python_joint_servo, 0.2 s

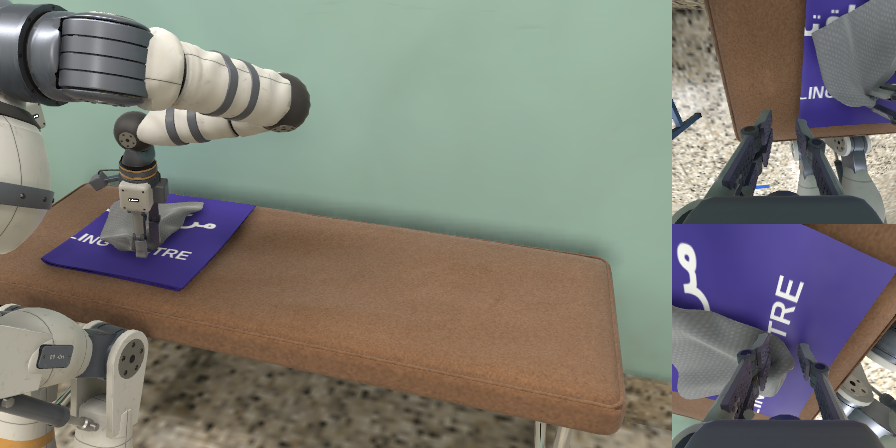R joints 98 29 73 121 -128 -71 173, 298 -48 39, 5 13 -99, -95 -29 -8, 35. L joints 140 50 48 133 84 57 -101, 304 178 137, -8 -10 -99, 0 -100 10, 30. Torso joints 270. Camera -561 -698 664, 82 26 -50, 30 -95 -1
right.servo_j([1.712, 0.512, 1.278, 2.116, -2.242, -1.244, 3.016])
right.gripper.move(0.035)
left.servo_j([2.439, 0.871, 0.841, 2.330, 1.461, 0.993, -1.760])
left.gripper.move(0.030)
torso.move(0.270)

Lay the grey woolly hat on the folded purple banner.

right.servo_j([1.690, 0.554, 1.338, 2.204, -2.236, -1.318, 3.021])
left.servo_j([2.440, 0.871, 0.841, 2.332, 1.461, 0.994, -1.758])
